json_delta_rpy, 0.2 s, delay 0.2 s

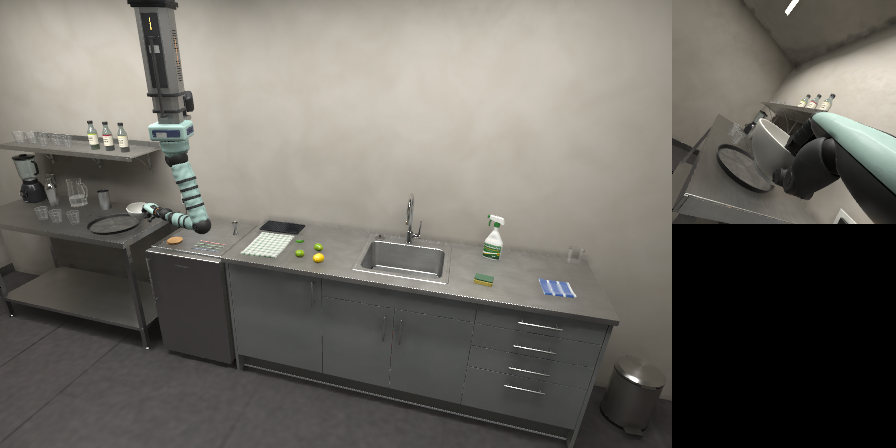R 239 339 191, 45 58 -68, 42 54 73, 0, tips 15 37 124, 21 52 126, 5 52 125, -12 56 121, -33 70 109. Base. Camera -2161 -801 1172, 92 -2 -40, -2 -100 1

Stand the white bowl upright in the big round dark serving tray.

{"base": {"forward": 4.5, "left": 17.0, "turn_left": 0.1}}
